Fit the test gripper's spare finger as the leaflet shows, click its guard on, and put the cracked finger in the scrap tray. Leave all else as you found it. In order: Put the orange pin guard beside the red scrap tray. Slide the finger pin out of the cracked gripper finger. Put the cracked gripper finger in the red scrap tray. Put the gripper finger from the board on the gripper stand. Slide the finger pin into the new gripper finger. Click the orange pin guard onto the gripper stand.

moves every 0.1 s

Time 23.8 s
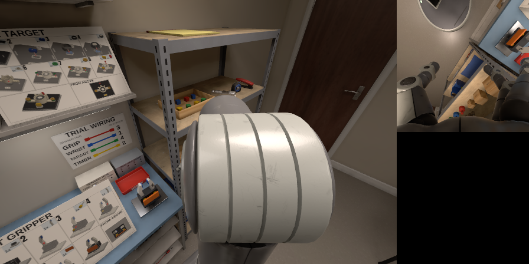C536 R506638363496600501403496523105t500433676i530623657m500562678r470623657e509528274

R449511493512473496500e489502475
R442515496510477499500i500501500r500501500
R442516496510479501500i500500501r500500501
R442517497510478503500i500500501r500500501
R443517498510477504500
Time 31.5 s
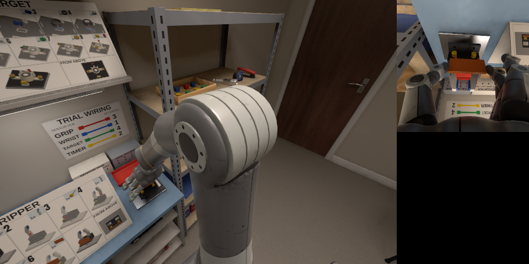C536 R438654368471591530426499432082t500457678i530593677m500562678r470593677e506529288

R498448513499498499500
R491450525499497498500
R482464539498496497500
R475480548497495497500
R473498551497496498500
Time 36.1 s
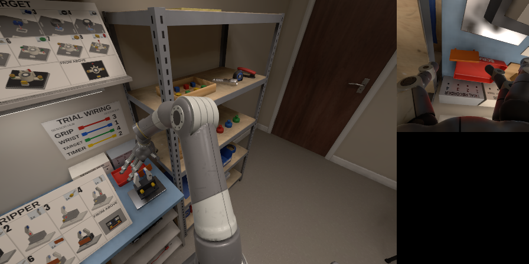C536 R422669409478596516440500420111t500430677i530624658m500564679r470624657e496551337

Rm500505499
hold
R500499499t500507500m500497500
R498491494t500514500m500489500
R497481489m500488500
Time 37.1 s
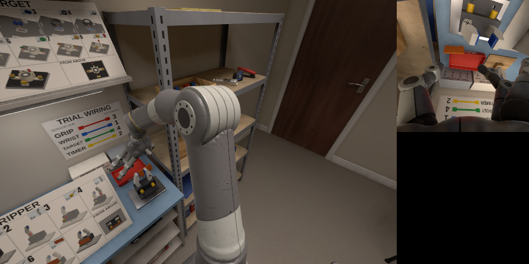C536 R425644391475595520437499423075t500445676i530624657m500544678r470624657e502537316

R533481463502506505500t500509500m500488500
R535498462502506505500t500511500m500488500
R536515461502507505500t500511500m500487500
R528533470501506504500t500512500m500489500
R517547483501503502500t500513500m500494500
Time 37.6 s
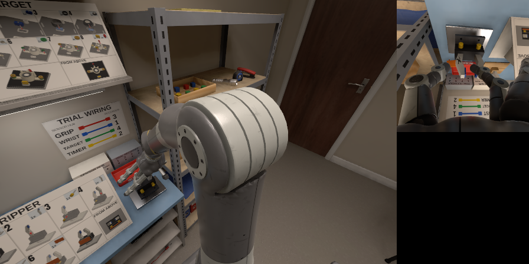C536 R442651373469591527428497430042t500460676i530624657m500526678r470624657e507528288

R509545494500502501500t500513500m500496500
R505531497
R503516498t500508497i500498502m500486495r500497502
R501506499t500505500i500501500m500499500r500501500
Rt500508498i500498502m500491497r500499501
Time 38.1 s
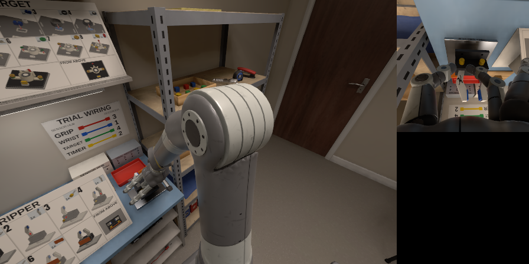C536 R444663371469591528427496431021t500473675i530625657m500518677r470624657e508530297

Rt500514496i500495504m500484494r500495504
Rt500500501i500501499m500505501r500501500
R498504502500500501500
R496511504501500501500t500494502i500505496
R495515505i500504496
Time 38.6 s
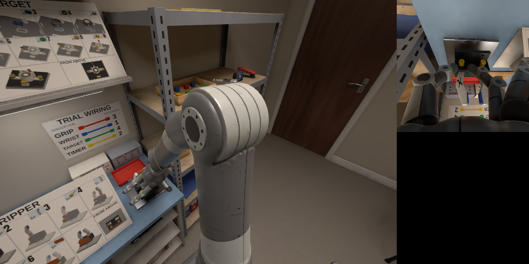C536 R443666372468590528427496431022t500476676i530623659m500521677r470625657e507531300

R495515505i500502498
R497512504
R498509502
R499506502
R499504501
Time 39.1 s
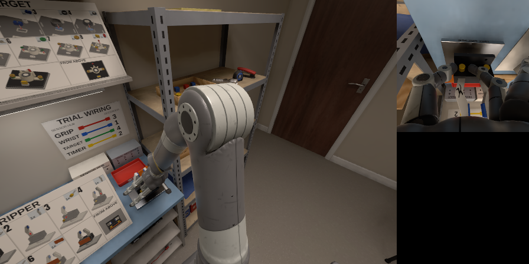C536 R441672374468590528427496431024t500475676i530624657m500522678r470625657e505533307

R499503501
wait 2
R500500500
Rt500504500m500496500
R501500500500501500500m500495500
Rt500504500
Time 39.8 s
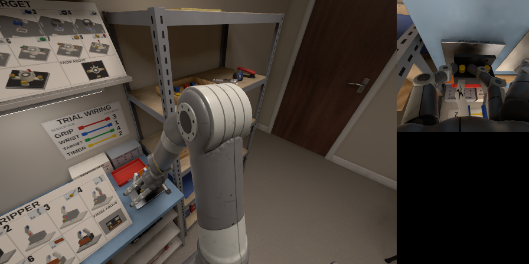C536 R441672374468590529427496432019t500477676i530624657m500520678r470625657e504533308

Rt500505500m500496500
Rm500496500
R500500499t500504500m500496500
R503500496t500501499m500497499
R506501493t500505498i500495504m500492497r500495504
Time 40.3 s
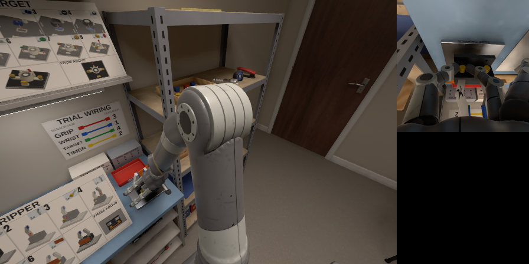C536 R442672373468590529427496432013t500480676i530624657m500516678r470625657e505533307

R508501491t500506497i500493506m500491496r500493506
R509500490t500504499i500492506m500495498r500493506
R509500490t500503499i500492506r500492506
R507500492i500492506r500492506
R504500496i500492505r500492506
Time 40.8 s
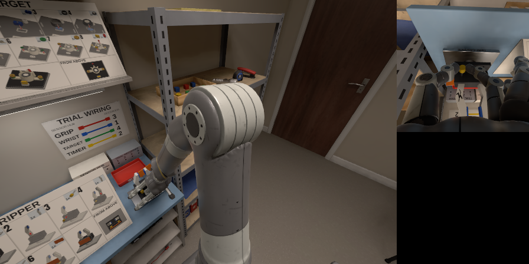C536 R446673368468590529427496432012t500480676i530613666m500516678r470614666e507532303

R501500499i500492505r500492505
Ri500493504
Ri500495503
Rt500502499i500498501m500497499r500498501
R500499500t500501500i500501499m500499500r500501500
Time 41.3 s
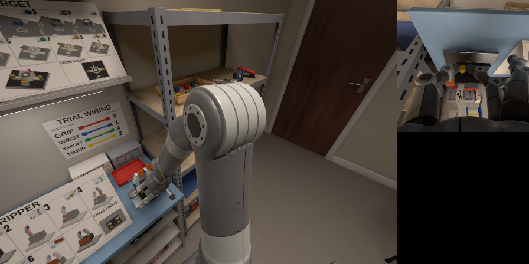C536 R446673368468590529427496432012t500480676i530604671m500516678r470606671e508532303

Rt500499500i500503498m500501500r500502499
Rt500498500m500502500
Rt500496500m500503500
Rt500495500m500504500
Rt500491500i500509494m500510500r500508494
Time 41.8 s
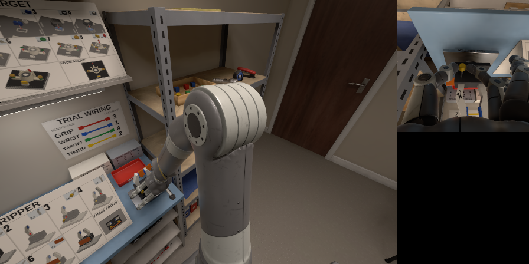C536 R446672368468590529427496432019t500477676i530607670m500519678r470607670e508531303

Ri500511493r500512491
Ri500511492r500513490
Ri500509493m500503500r500509493
Ri500507494r500506495
Ri500505496
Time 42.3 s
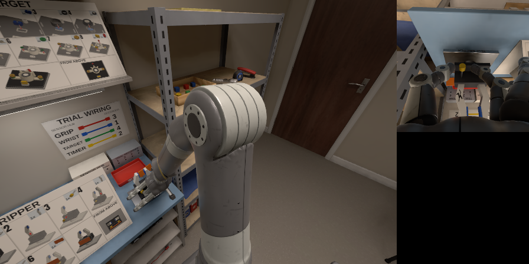C536 R446672368468590529427496432035t500470676i530621659m500528678r470622659e508531303

R500498500i500503498r500502498
R500491500i500502499
R500480500500501500500
R500466498499509499500r500501500
R499455497497517499500
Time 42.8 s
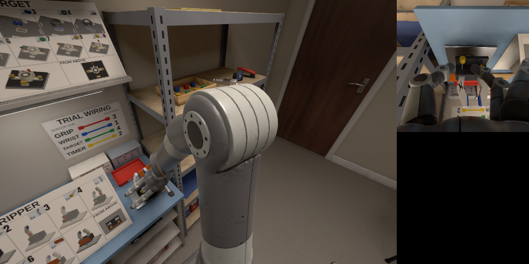C536 R446664368470591530423496436035t500470676i530625657m500528678r470625657e507529292

R496456498496521499500
R496463501496524499500
R494467503495526498500
R491472505495527499500
R489478508495529500500
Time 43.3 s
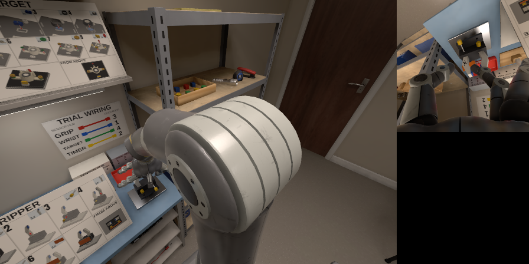C536 R444643369486593533403494478036t500469676i530625657m500528678r470625657e506528279

R488483510494530500500
R486488510494532501500e501504539
R485494511494534501500
R486501514494536502500
R484508514495538503500
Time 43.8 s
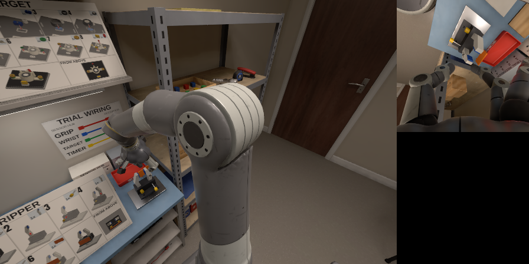C536 R437638374503597525409492541036t500469676i530625657m500529678r470625657e505531301

R487510511496534503500
R491508508497524503500
R495505505498513502500
R498502501499505501500
hold
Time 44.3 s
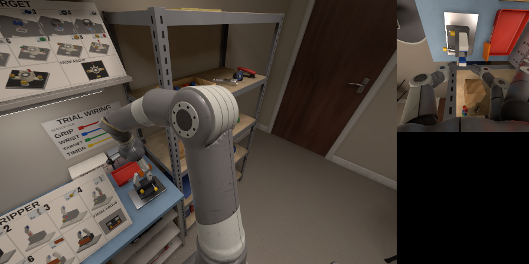C536 R432642378508598517433493574036t500469676i530625657m500529678r470625657e501536313

hold
R501501500
R501509502
R502517504500499500500
R502520505
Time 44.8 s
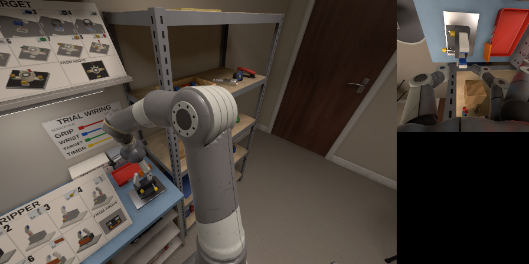C536 R433646379508598517432493573036t500469676i530625657m500529678r470625657e501537315

R501518504
R501510502
hold
hold
R500500499
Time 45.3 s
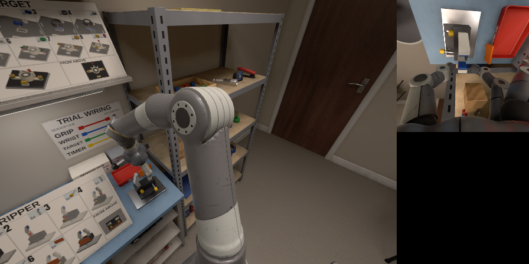C536 R433650380508598517432493573036t500469676i530625657m500529678r470625657e500538318

Rt500504500m500496500
Rt500512500m500488500
R499499500500500499500m500488500
Rt500502500m500499500
Rt500505499i500499501m500493498r500499501
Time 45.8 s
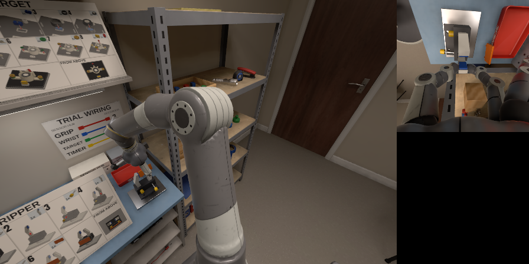C536 R433650380509598517432493573018t500478676i530625657m500520678r470625657e500538318

Rt500509496i500495504m500485494r500495504
R500499500t500515495i500491507m500477491r500491507
R500492500i500492506m500480491r500492506
R500483500t500514495i500492506r500492506
R500474500i500492505m500480492r500492505
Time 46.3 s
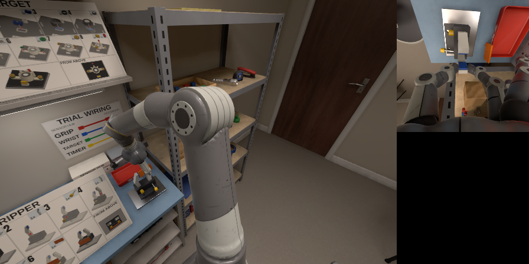C536 R433647380508598517432493573014t500480675i530615665m500517677r470615665e500537316

R498470501500504501500i500492505r500492505
R492478508500519505500i500492505r500492505e501501501
R484491515500534510500i500492505r500492505
R480502519499541512500i500492505r500492505
R479506519500543514500i500491504r500491504
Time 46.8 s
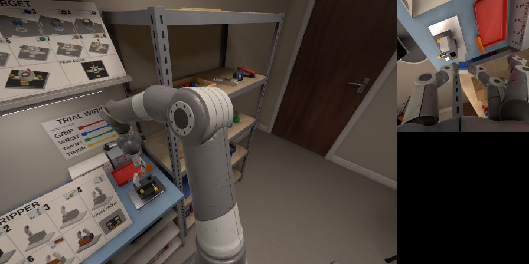C536 R427638385503599514471487595014t500480675i530603673m500517677r470602673e499538318

R480507517501543516500
R482508517502541517500i500495502r500495502
R482508516502540517500
R482509515502540517500e497501501
R482510516501540516500e494502503
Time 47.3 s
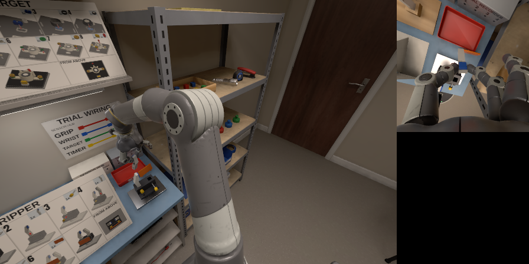C536 R416643395487597521552489585014t500480675i530595676m500517677r470595676e496540321

R482511517499541515500e488505505
R480512517497543512500
R479513517495545508500
R478514517495545504500
R478515517496546502500
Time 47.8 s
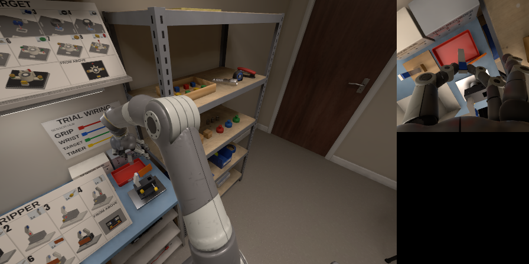C536 R405650405490596525598506517014t500480675i530595676m500517677r470595676e482547327

R479514516499545500500e456529511
R481513515501542497500e456533510
R485510512502534497500
R489507508502523497500
R495503504502513498500
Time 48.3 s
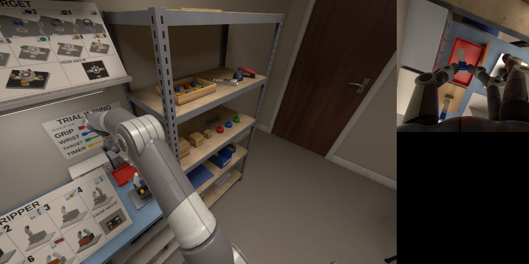C536 R397656412511596525586503449014t500480675i530595676m500517677r470595676e461564332

hold
hold
R500499500
hold
R500502500t500512495m500482492
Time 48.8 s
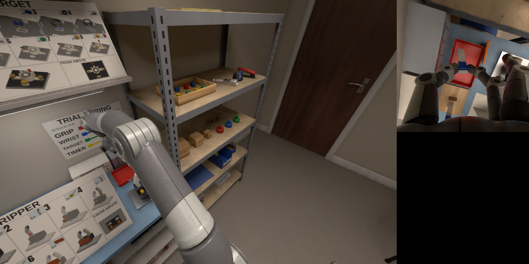C536 R396656412513596525584503445014t500480675i530595676m500517677r470595676e459565331

R500510500t500510496m500485494
R499519499499500501500t500509497m500487495
R496523494t500508498m500488496
R492522487t500507497m500489496
R487519481t500507498m500490497
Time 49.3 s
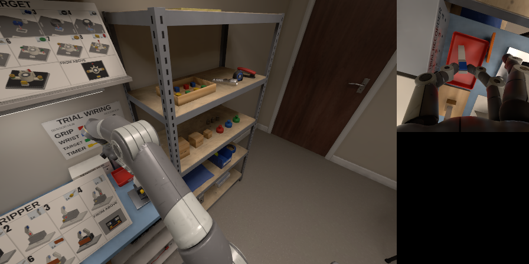C536 R393667408512596525584504445015t500479676i530595676m500518678r470595676e457567332

R486519480t500506498m500491497
R487521482
R487522484
R489521487m500491497
R492520491
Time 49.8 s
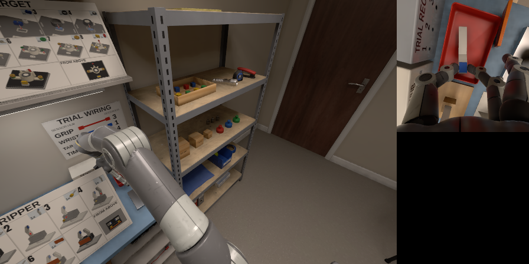C536 R386678400512596525584503445015t500479676i530595676m500518678r470595676e451571330

R495516494
R496513496
R498507498
hold
hold
